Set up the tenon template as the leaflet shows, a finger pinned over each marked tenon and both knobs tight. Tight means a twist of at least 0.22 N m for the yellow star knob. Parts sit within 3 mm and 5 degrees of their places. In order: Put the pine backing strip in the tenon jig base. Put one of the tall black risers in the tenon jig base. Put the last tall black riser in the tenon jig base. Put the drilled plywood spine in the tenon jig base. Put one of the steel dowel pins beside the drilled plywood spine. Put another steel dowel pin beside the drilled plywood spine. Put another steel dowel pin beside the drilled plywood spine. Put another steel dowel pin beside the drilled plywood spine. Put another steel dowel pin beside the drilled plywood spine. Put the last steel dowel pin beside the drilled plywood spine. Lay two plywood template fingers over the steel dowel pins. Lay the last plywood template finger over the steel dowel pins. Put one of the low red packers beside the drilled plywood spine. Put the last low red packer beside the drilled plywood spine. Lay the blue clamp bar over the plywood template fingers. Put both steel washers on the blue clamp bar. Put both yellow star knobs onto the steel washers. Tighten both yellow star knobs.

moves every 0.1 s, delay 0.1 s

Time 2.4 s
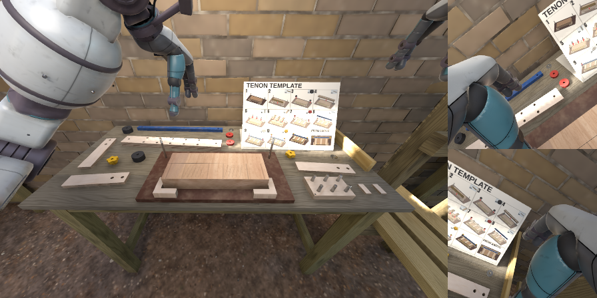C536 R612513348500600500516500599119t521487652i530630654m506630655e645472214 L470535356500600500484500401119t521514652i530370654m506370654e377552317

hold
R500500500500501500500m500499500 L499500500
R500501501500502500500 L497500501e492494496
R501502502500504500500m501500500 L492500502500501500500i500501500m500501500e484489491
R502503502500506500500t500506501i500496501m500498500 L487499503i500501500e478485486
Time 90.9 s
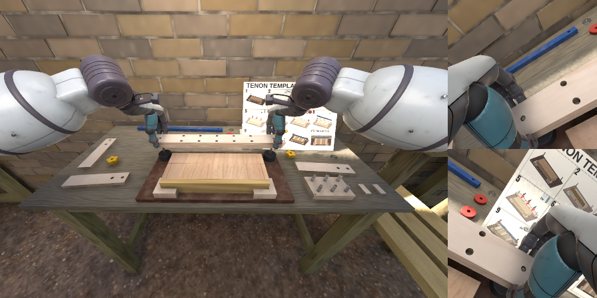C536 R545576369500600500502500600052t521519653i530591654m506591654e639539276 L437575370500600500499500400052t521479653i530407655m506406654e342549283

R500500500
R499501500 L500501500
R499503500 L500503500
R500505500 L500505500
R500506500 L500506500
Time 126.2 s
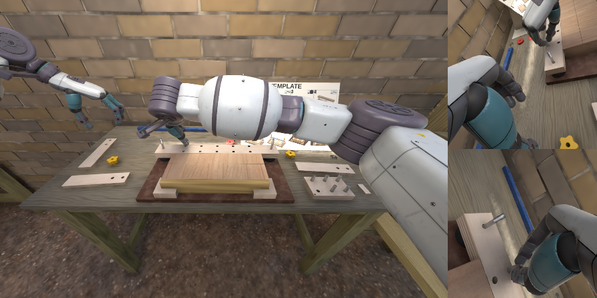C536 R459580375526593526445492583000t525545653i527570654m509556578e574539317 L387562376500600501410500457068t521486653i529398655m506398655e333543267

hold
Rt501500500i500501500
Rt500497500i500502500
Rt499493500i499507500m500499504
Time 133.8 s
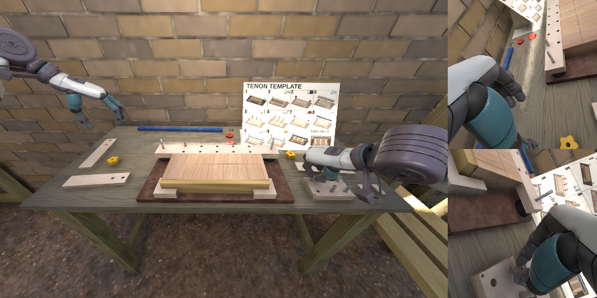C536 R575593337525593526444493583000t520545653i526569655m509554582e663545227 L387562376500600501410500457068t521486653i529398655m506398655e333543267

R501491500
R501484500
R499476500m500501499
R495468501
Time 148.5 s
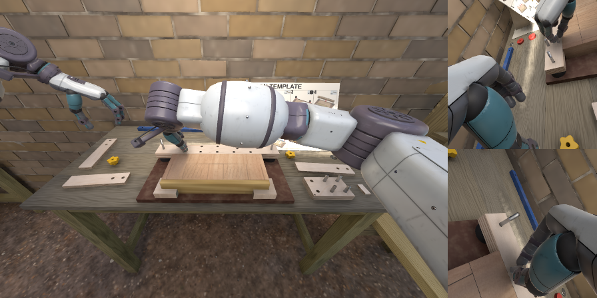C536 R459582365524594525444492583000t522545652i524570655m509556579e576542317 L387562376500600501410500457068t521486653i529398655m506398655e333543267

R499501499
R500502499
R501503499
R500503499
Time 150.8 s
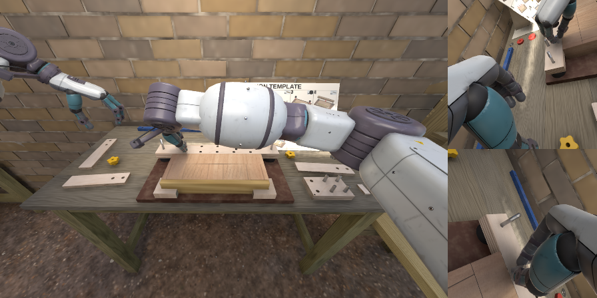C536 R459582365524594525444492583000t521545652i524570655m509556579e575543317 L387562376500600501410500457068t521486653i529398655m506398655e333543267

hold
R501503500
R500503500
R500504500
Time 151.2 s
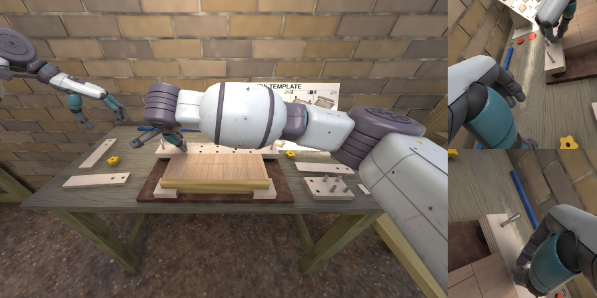C536 R459582365524594525444492583000t521546652i524570655m509556579e575543317 L387562376500600501410500457068t521486653i529398655m506398655e333543267

R499504500
R498502500
R499502501
R500503501t503514496i503482493
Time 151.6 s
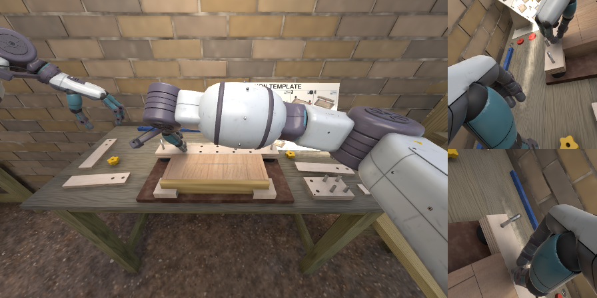C536 R458582365524594525444492583000t521545652i524569655m509556579e575543317 L387562376500600501410500457068t521486653i529398655m506398655e333543267

R500504500
hold
hold
R499504501
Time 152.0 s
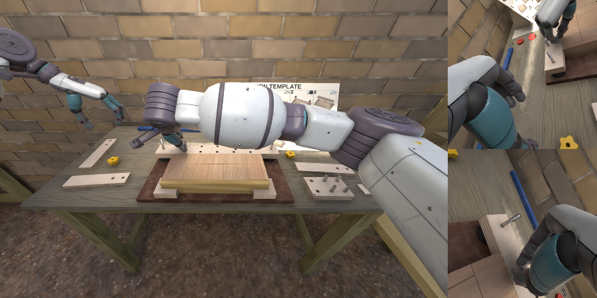C536 R459582365524594525444492583000t521545652i524569655m509556579e575543317 L387562376500600501410500457068t521486653i529398655m506398655e333543267

R499502502
R500502501
R500503500
R500504500
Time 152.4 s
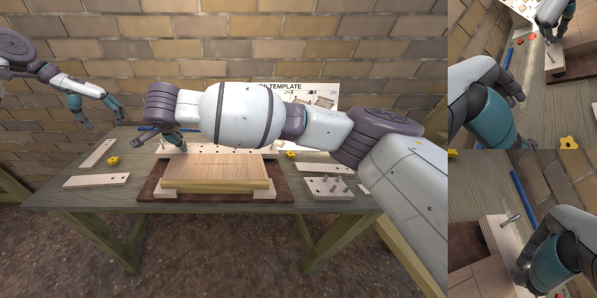C536 R459582365524594525444492583000t521545652i525569655m509556579e575543317 L387562376500600501410500457068t521486653i529398655m506398655e333543267

hold
R499505501
R500504502
R500502502t504515495
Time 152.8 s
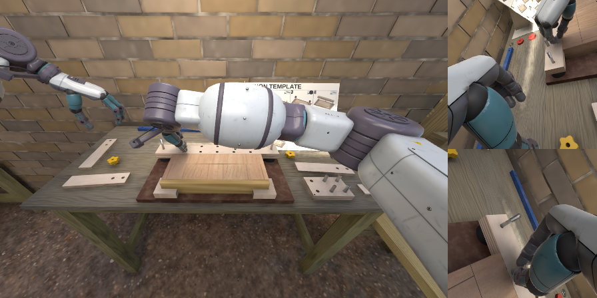C536 R458582365524594525444492583000t520545652i525569655m509556579e575543317 L387562376500600501410500457068t521486653i529398655m506398655e333543267

R500503501
hold
R500504500
hold
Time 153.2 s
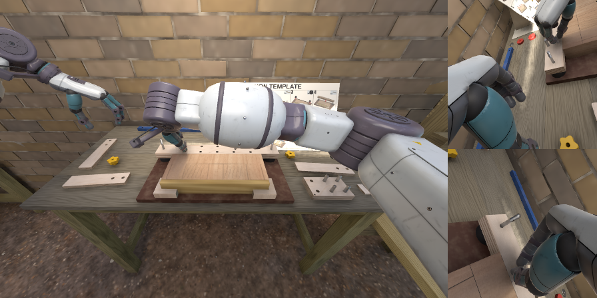C536 R458582365524594525444492583000t521545652i525569655m509556579e575543317 L387562376500600501410500457068t521486653i529398655m506398655e333543267

hold
R500503501
R502502502
hold
R501501501
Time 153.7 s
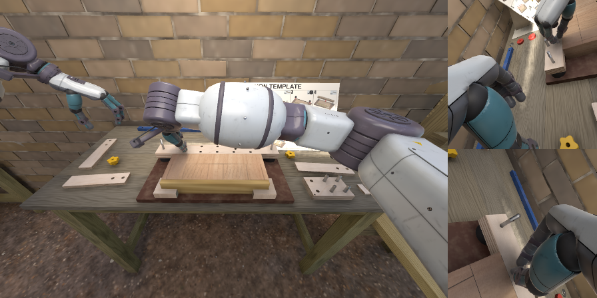C536 R459582366524594525444492583000t521545652i525569655m509556579e575543317 L387562376500600501410500457068t521486653i529398655m506398655e333543267

R501501500
R502501500
R502500499
R501501498
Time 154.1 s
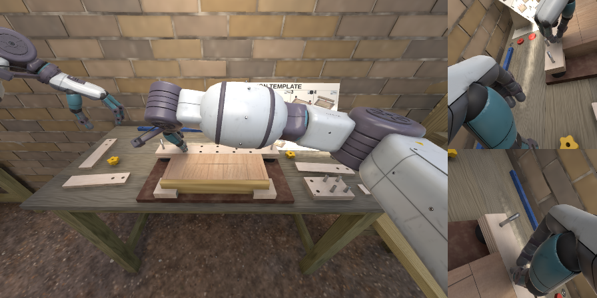C536 R459582365524594525444492583000t522545652i525569655m509556579e576543317 L387562376500600501410500457068t521486653i529398655m506398655e333543267

R500502499
R500503500
R501503500
R501503499
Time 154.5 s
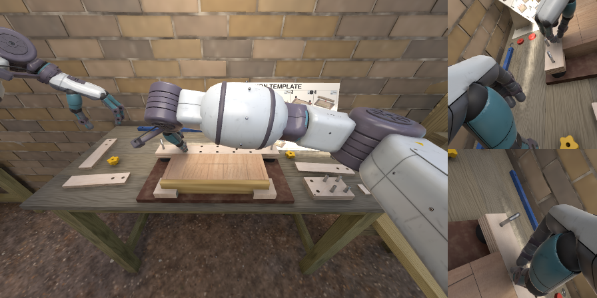C536 R459582365524594525444492583000t522545652i525569655m509556579e576544317 L387562376500600501410500457068t521486653i529398655m506398655e333543267

Rt504515495
R501502499
R500502499
R500502499
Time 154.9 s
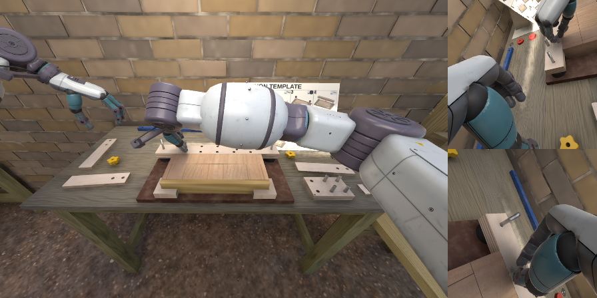C536 R459582365524594525444492583000t522545652i524569655m509556579e576544317 L387562376500600501410500457068t521486653i529398655m506398655e333543267

R499501499
R499501498500500500500
R498501499
R498500500
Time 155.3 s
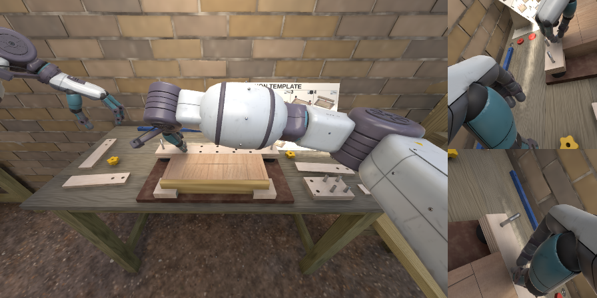C536 R459582365524594525444492583000t522545652i524569655m509556579e575544317 L387562376500600501410500457068t521486653i529398655m506398655e333543267

R499500499
R501502499
Rt503510498i502488496
R500503499t503511497i502486495
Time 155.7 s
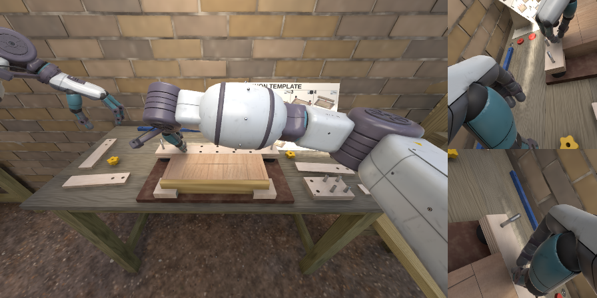C536 R459582365524594525444492583000t522545652i524569655m509556579e575544317 L387562376500600501410500457068t521486653i529398655m506398655e333543267

R500504500t503513496i503484494
Rt503515495i503482493
R499503501
R500502502
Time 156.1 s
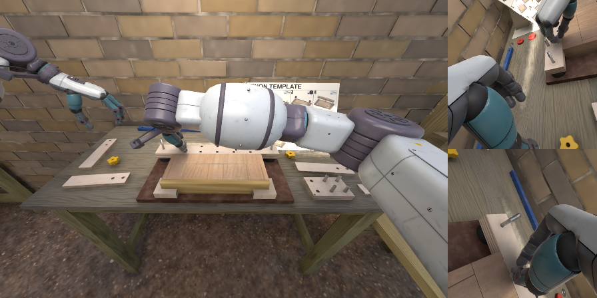C536 R459582365524594526444491583000t522545653i524569655m509556579e575544317 L387562376500600501410500457068t521486653i529398655m506398655e333543267

hold
R500501501
R500501500
hold
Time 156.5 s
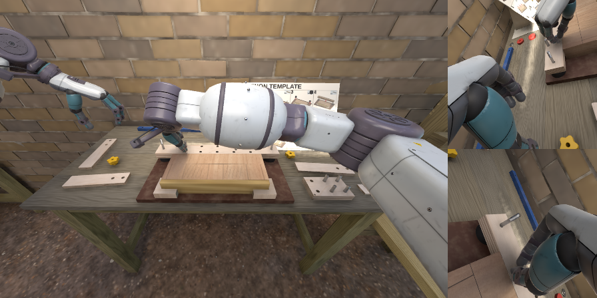C536 R459582365524594525444492583000t522545653i524569655m509556579e575544317 L387562376500600501410500457068t521486653i529398655m506398655e333543267

R500500500
hold
R500502501t503512496i502485494
R500503501t503507498i502490497m500500499
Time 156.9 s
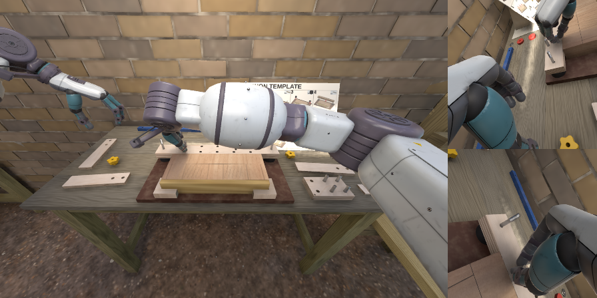C536 R459582365524594525444492583000t522545653i524569655m509556579e575544317 L387562376500600501410500457068t521486653i529398655m506398655e333543267

R500503500t502506498i501491497
Rt503509498i502490497
Rt503511497i502488496
R501502500t503513496i502486495
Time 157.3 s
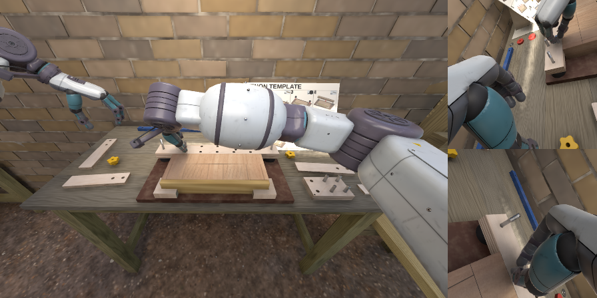C536 R459582365524594525444492583000t522544653i525569655m509556578e575544317 L387562376500600501410500457068t521486653i529398655m506398655e333543267

Rt503514496i503484494
R500501500t503516495i503483493
R500500500
R500501500
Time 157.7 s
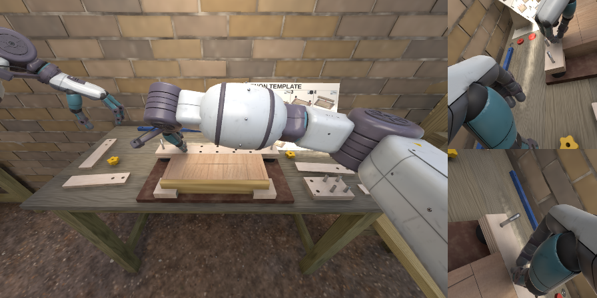C536 R459582365524594525444492583000t522545653i525569655m509556578e575544317 L387562376500600501410500457068t521486653i529398655m506398655e333543267

Rt502513496i502486495
R500499500t502508498i501491497
R500501500t503510497i502490496
R500502500t502508498i501491497
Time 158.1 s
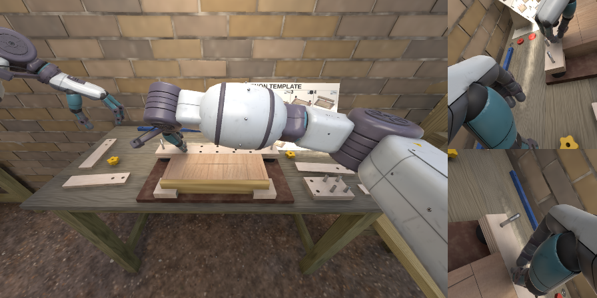C536 R459582365524594525444492583000t522544653i524569655m509556578e575544317 L387562376500600501410500457068t521486653i529398655m506398655e333543267

R500503500t502506498i501493497
R500503500t502508498i502491497
R500504500t502510497i502489496
Rt502512497i502487496
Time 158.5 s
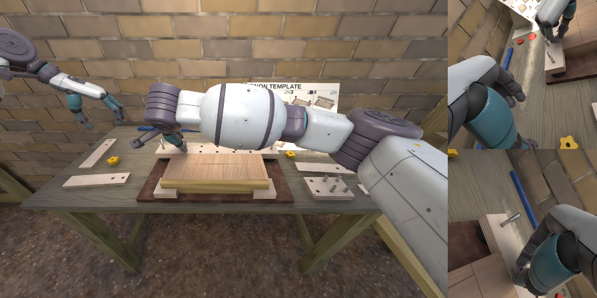C536 R459582365524594525444492583000t522544653i525569654m509556578e575544317 L387562376500600501410500457068t521486653i529398655m506398655e333543267

R500504501t502513496i502485495
Rt503515495i503484494
Rt503515495i503483493
R500504500
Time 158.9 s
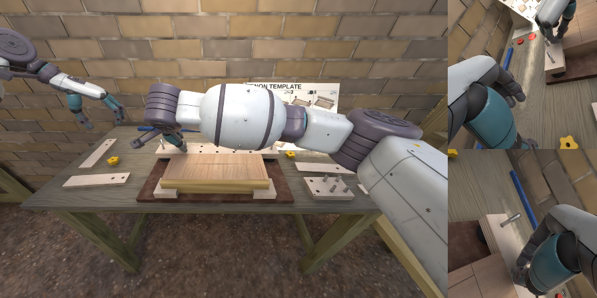C536 R459582365524594525444492583000t522545653i525569654m509556578e575544317 L387562376500600501410500457068t521486653i529398655m506398655e333543267

hold
R500505500
hold
hold
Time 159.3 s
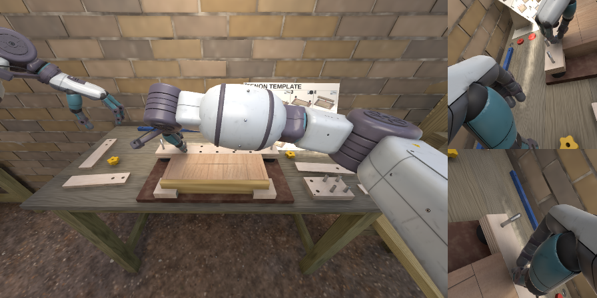C536 R459582365524594526444491583000t522545653i525569654m509556578e575545317 L387562376500600501410500457068t521486653i529398655m506398655e333543267

R500504501
hold
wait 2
R501503501
R501502501t503512497i502488496
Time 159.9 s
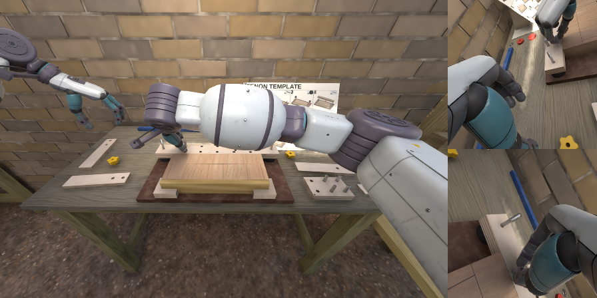C536 R459582365524594525444492583000t522545653i525569654m509556578e575545317 L387562376500600501410500457068t521486653i529398655m506398655e333543267

Rt501504499i501496499
R500502500t500499500i500501500
hold
Rt500499500
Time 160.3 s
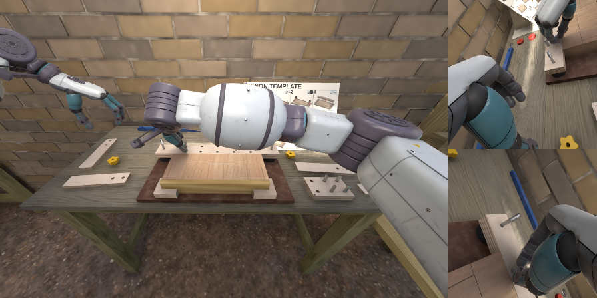C536 R459582365524594525444492583000t522543653i525570655m509556578e575545317 L387562376500600501410500457068t521486653i529398655m506398655e333543267

Ri500501500
Rt500497500i499503500
Rt500493500i499508500m500498503
Rt500493500i499509500m500499505
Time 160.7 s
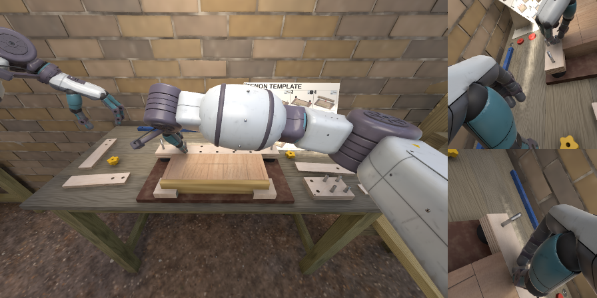C536 R459583365524594525444492583002t522542653i524572655m509555578e575545317 L387562376500600501410500457068t521486653i529398655m506398655e333543267

Rt500496500i499506500m500499510
Rm500501507
Rm500500504
Rm500500503
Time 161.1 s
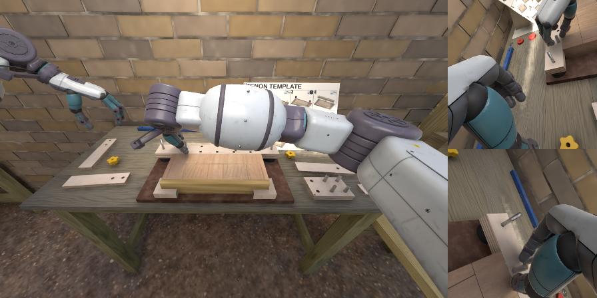C536 R459583365524594525444492583010t521536653i523580655m509554587e575545317 L387562376500600501410500457068t521486653i529398655m506398655e333543267

Rm500500503
hold
Rm500500503
hold
Rm500500502
R500497500
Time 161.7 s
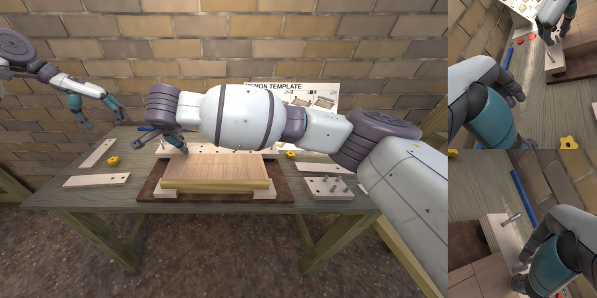C536 R459583365524594525444492583010t521536653i523580655m509554592e575545317 L387562376500600501410500457068t521486653i529398655m506398655e333543267

R500493500
R500486500
R501480499
R507475495
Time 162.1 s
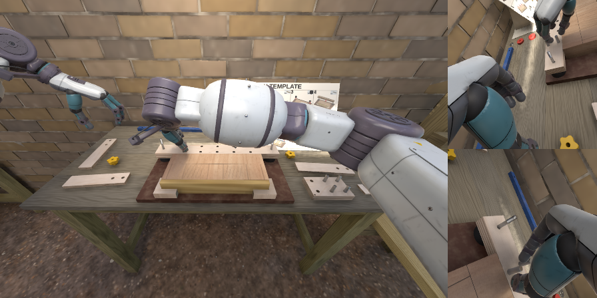C536 R459577365524594525444492583010t522536653i523580655m509554592e575542317 L387562376500600501410500457068t521486653i529398655m506398655e333543267

R515475489500501499500e512483497
R526480484e523485494
R536486482500500498500e532490491
R542493484e539498487
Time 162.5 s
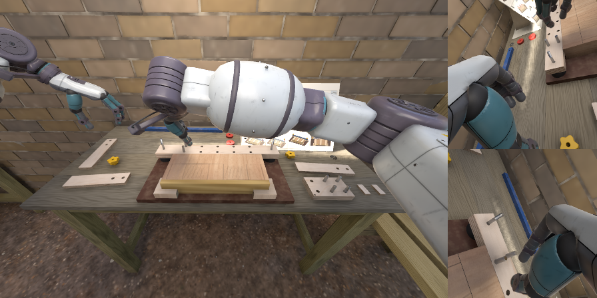C536 R469569359525593526444492583010t522536653i523580655m509554592e584537314 L387562376500600501410500457068t521486653i529398655m506398655e333543267

R545496488e542500484
R546498490e543501482
R547499491e543503480
R546498492e543502478
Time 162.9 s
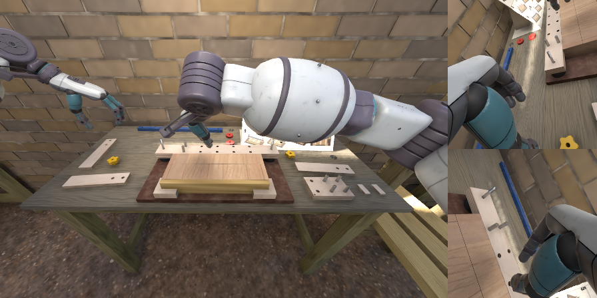C536 R487568354525593526444492583010t522536653i523580655m509554592e602538307 L387562376500600501410500457068t521486653i529398655m506398655e333543267

R547499494e543502475
R547501494e542503473
R546501495e540503472
R546502495e539504470
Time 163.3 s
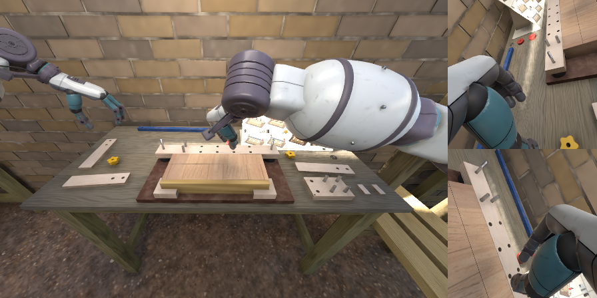C536 R506568352525593526444492583010t522536653i523580655m509554592e619539296 L387562376500600501410500457068t521486653i529398655m506398655e333543267

R546501495e538504468
R546501494e538503465
R546502493e536503463
R546500493e535501461
